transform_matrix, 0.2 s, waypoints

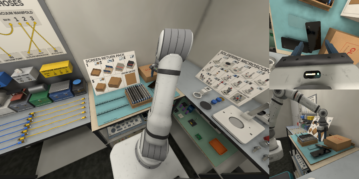R 504 -302 102, 0 0 -100, 93 36 0, 77. Base. Head -23 46. Camera -3 119 612, 64 -27 -72, -39 -92 0
matrix: -0.360 0.933 -0.001 0.504 0.933 0.360 -0.003 -0.302 -0.003 -0.002 -1.000 0.102; gripper: 0.077
base: 0.000 0.000 0.000
head: -0.399 0.809

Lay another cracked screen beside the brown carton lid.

matrix: -0.360 0.933 -0.001 0.505 0.933 0.360 -0.003 -0.303 -0.003 -0.002 -1.000 0.093
